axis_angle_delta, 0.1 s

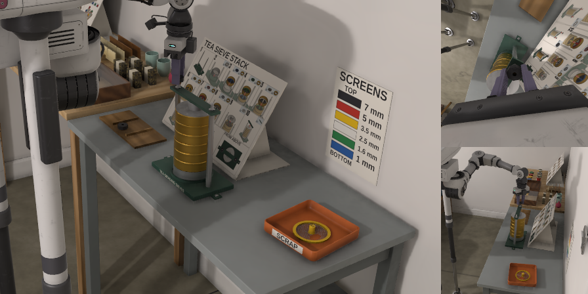R 648 201 266, 0 0 -100, 77 63 0, 29. Base. Camera -330 -1236 959, 55 70 -46, 80 -60 5

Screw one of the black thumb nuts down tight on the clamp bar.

position: 0.0 0.0 -0.6; rotation: 0.54 0.74 -0.41 0.1; gripper: 1.8
base: 0.0 0.0 0.0
